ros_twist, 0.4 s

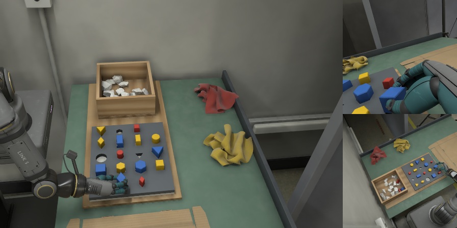R 406 -231 66, 58 61 -54, 75 -66 6, 19, tips 12 24 104, 18 55 105, 3 56 105. Base. Camera 421 -851 897, 15 72 -67, 99 -16 5

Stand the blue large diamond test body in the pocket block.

twist: {linear: {x: -0.005, y: -0.001, z: -0.011}, angular: {x: 0.00, y: 0.00, z: 0.00}}
gripper: {position: 0.004}
thumb: {thumb_x: 0.000, thumb_y: 0.000, thumb_z: 0.000}
index: {index_x: -0.002, index_y: -0.004, index_z: -0.003}
middle: {middle_x: 0.000, middle_y: 0.000, middle_z: 0.000}
cmd_vel: {linear: {x: 0.000, y: 0.000}, angular: {z: 0.000}}
